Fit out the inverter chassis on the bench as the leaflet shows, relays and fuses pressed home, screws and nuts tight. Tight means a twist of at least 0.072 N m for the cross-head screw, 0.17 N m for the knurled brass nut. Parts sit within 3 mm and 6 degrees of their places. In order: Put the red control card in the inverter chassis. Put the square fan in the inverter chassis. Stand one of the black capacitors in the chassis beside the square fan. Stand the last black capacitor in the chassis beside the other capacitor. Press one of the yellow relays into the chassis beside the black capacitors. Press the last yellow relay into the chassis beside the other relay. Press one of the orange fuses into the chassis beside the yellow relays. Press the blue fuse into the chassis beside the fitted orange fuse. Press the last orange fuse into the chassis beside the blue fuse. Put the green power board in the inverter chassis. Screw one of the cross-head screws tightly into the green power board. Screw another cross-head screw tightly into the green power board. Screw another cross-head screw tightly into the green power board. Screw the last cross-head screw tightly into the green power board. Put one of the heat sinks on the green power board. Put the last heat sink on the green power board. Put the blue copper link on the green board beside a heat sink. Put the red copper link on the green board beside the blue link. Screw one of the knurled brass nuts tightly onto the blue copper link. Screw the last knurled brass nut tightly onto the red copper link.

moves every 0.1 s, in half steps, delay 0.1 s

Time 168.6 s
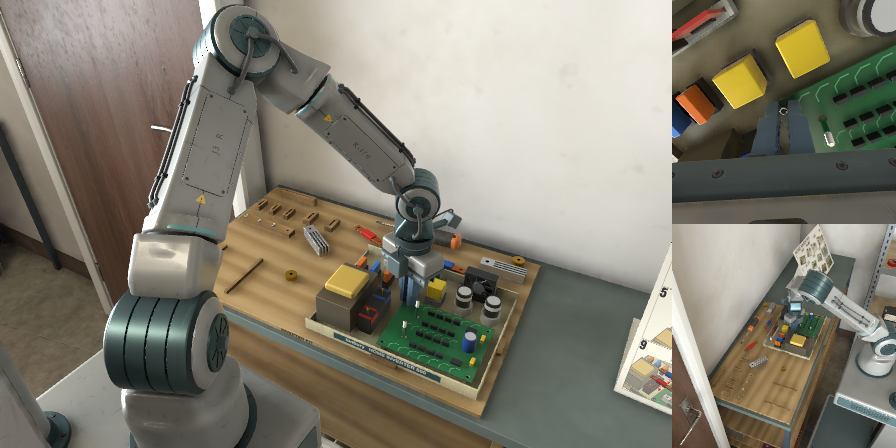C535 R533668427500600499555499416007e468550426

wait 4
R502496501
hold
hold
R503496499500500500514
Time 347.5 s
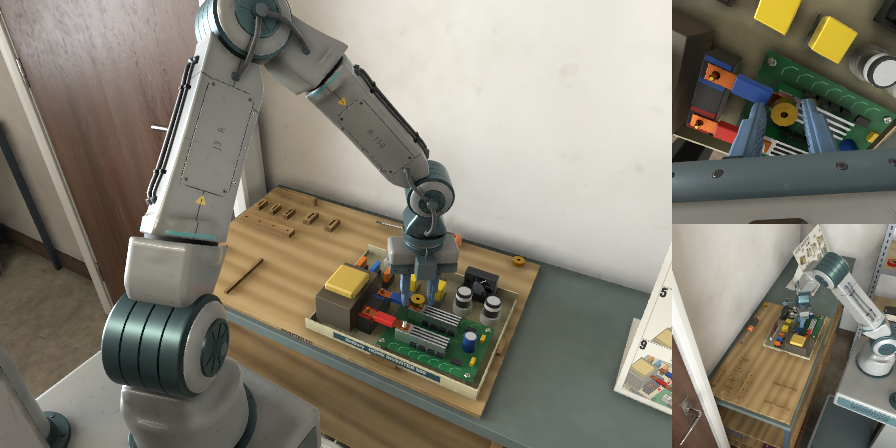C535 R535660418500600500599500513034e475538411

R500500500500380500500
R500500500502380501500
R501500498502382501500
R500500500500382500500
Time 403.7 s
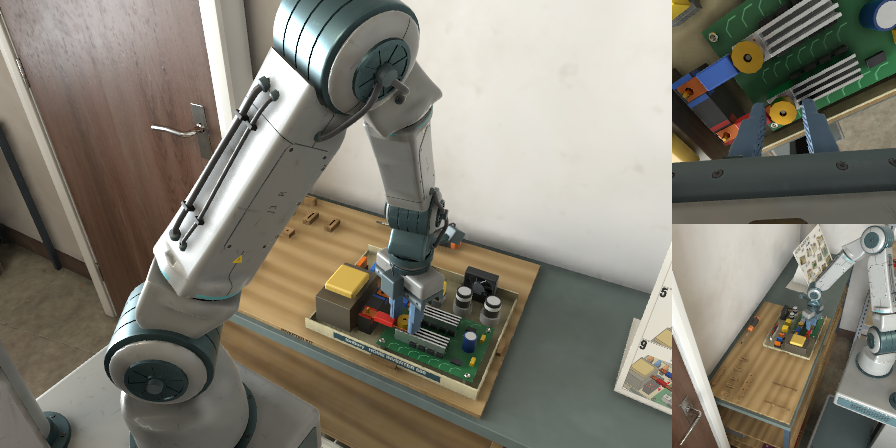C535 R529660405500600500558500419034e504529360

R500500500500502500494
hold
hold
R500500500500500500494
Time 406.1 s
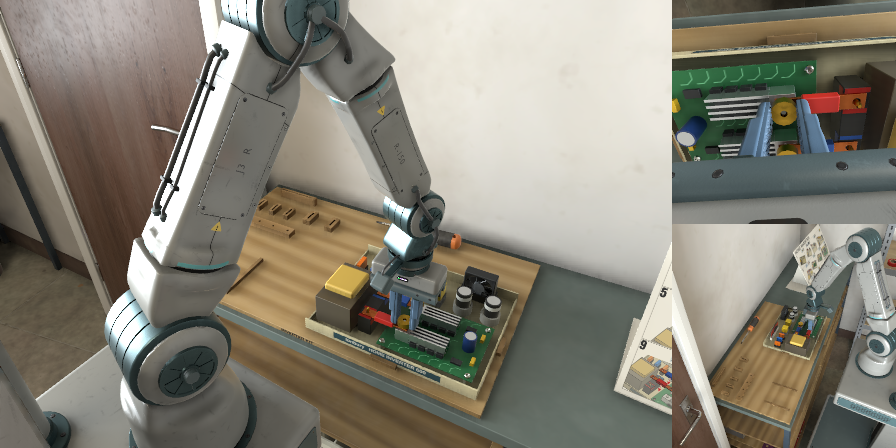C535 R528660405500600501419499558022e489526381

R500498500498618499500
R500498500498618499500e473504537
R500498500500620500500
R500498500500620500500
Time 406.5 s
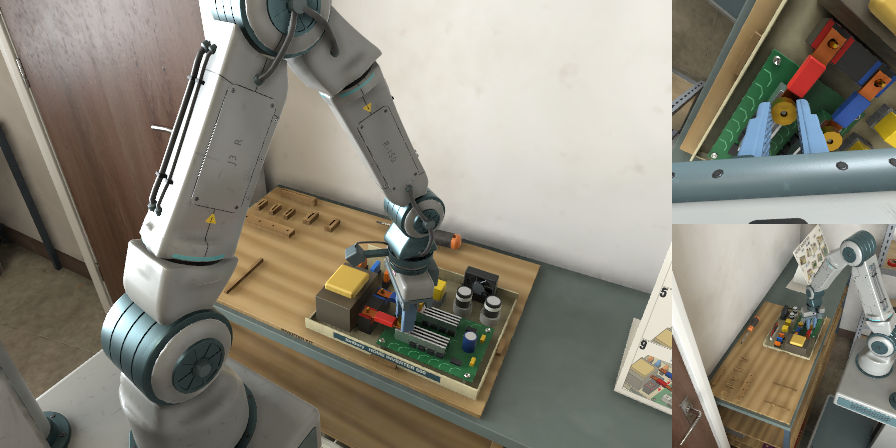C535 R528660406500600500495500600022e485527388

R500498500498618499500
R500498500498618499500
R500498500500618500500
R500498500500620500500
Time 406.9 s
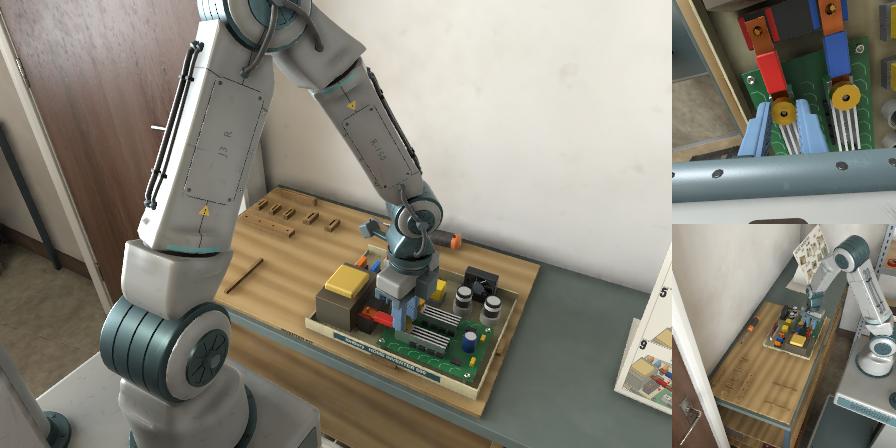C535 R528660406500600500574500567022e480528395

R500498500500620500500
R500498500500620500500
R500500500498622499504
R500500500498622499504
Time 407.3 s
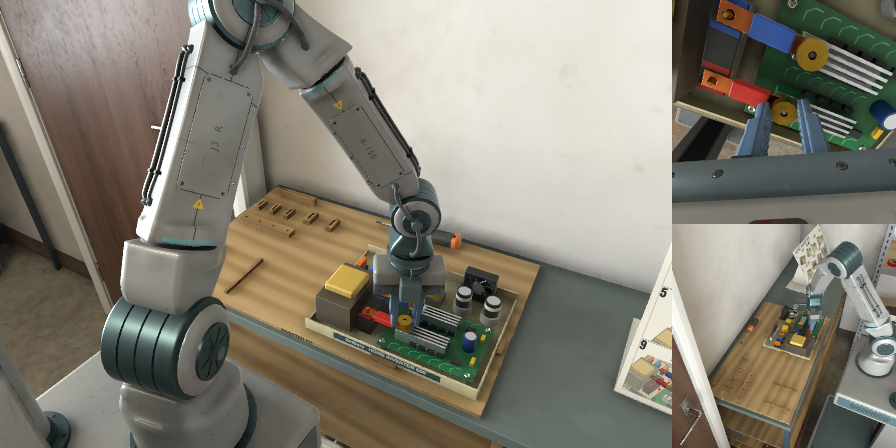C535 R529660406500600500599500485025e475531402

R500500500500612500500
R498502499500570500504
R498502499500526500504
hold
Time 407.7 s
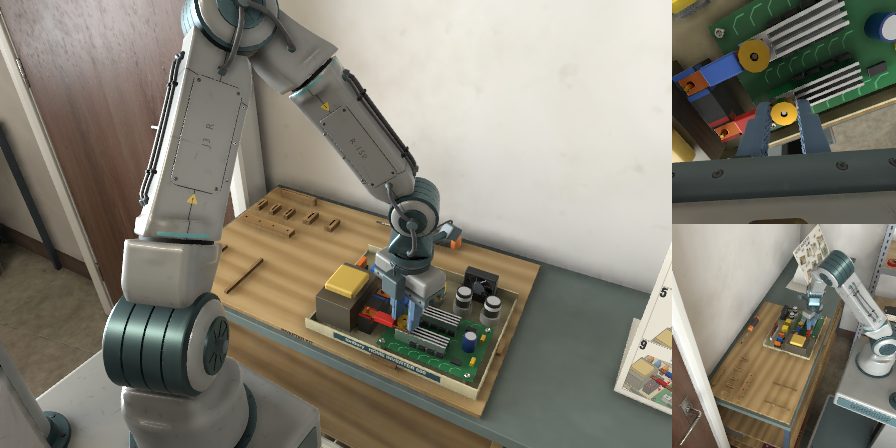C535 R529660406500600500562500422024e470535410

hold
hold
hold
R498502499500530500500
R498502499500554500500
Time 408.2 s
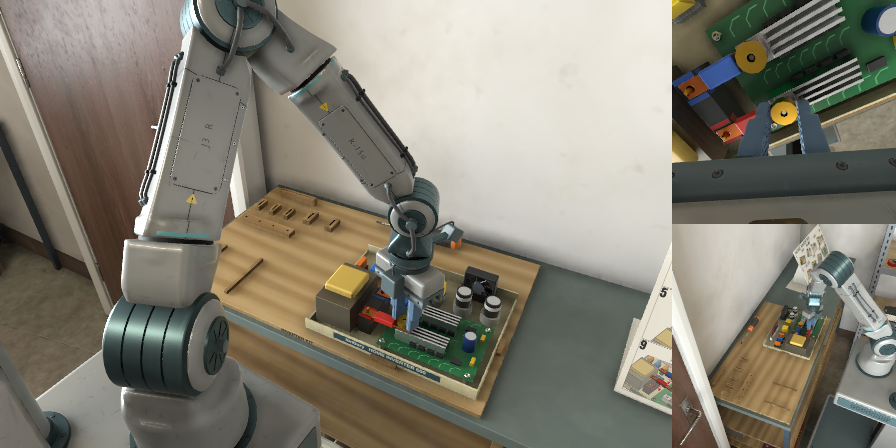C535 R529660405500600500554500416024e469536411

R500502500499540502500
hold
R500502500500502500504
hold
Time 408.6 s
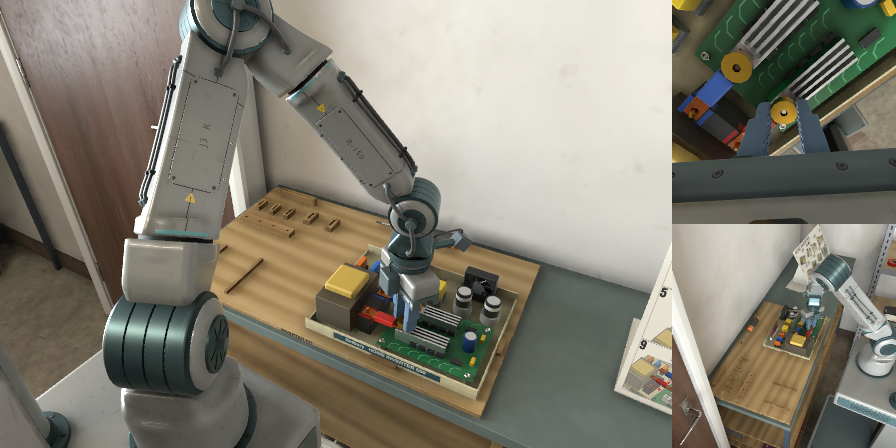C535 R529660405499600500537500407023e468537413

hold
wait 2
R500500500500498500515
R500500500500498500510
hold
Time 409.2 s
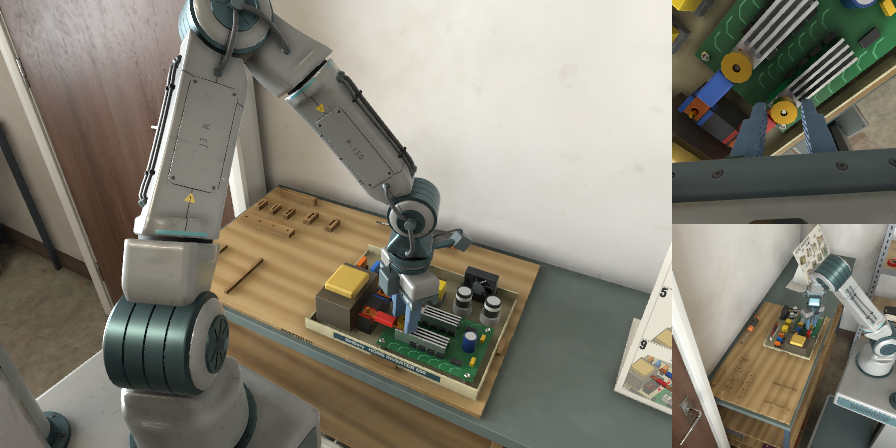C535 R529660405500600500537500407038e468537413

hold
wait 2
R500478500
R502452501
R509426508
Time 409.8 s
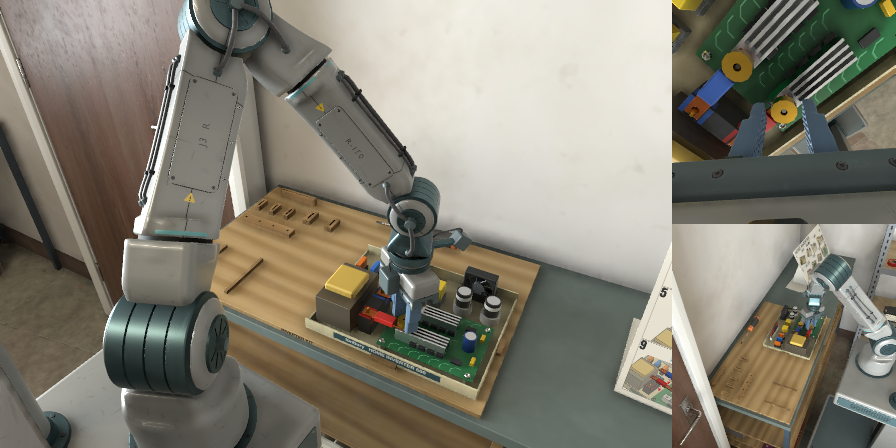C535 R529658405500600500538500407033e467536412

R521412520500500500540
R532408531497500501540
R543410540497500501540
R553414548500500500537
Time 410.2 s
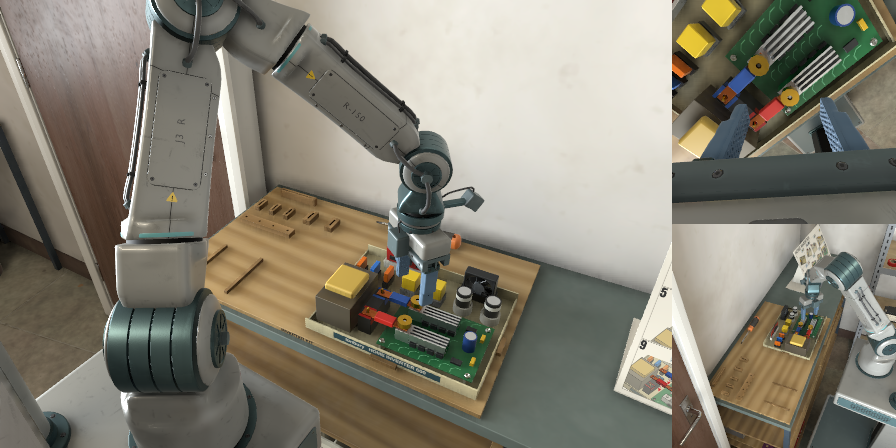C535 R534638410500600499538499407088e460531407

R558416551
R558416551
R555416552
R551422550
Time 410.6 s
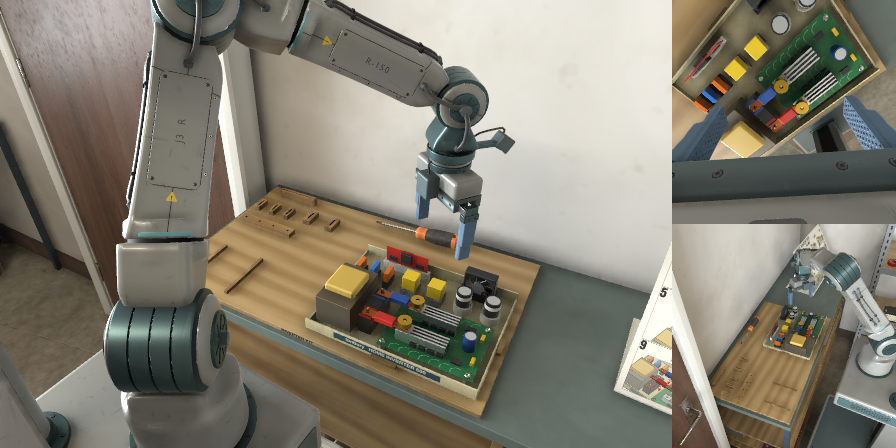C535 R544622420500600500538500407110e462532408

R546432544
R534452532
R521470522
R510486511
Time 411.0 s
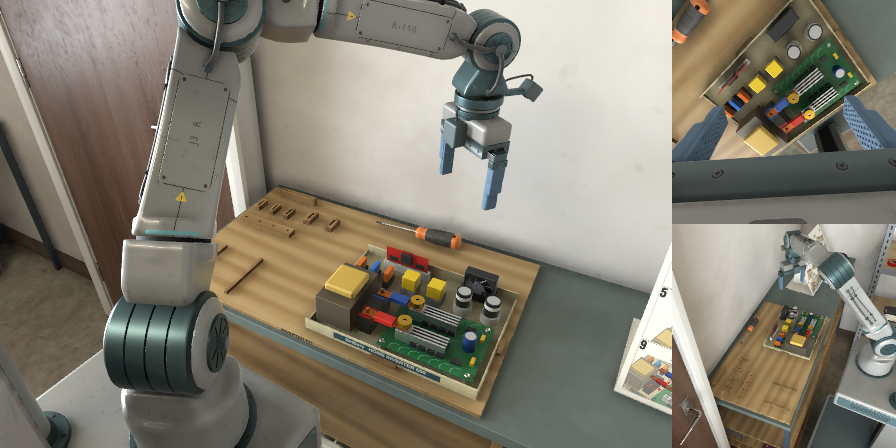C535 R554607429500600499538499407110e468535411

hold
hold
hold
hold
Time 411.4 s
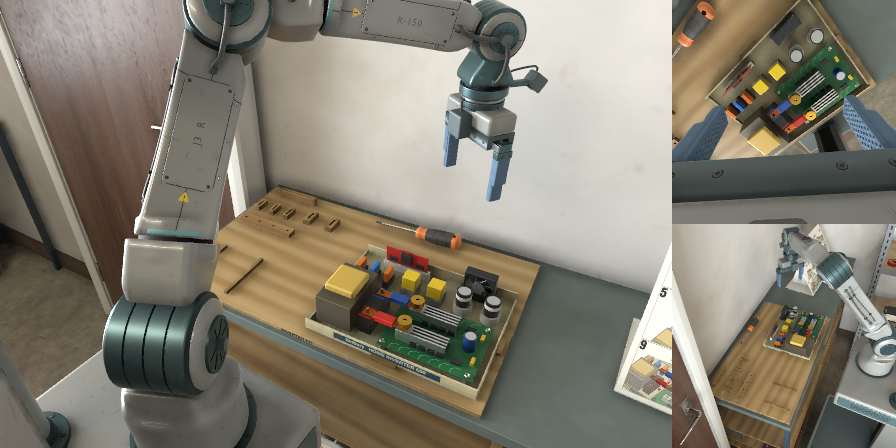C535 R555605430500600500538500407110e469536411

hold
hold
hold
hold
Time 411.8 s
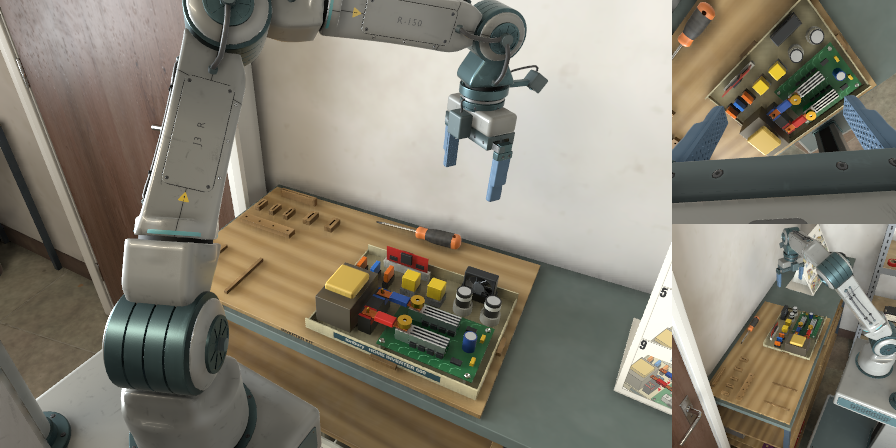C535 R555605430500600500538500407110e469536411

hold
hold
hold
hold
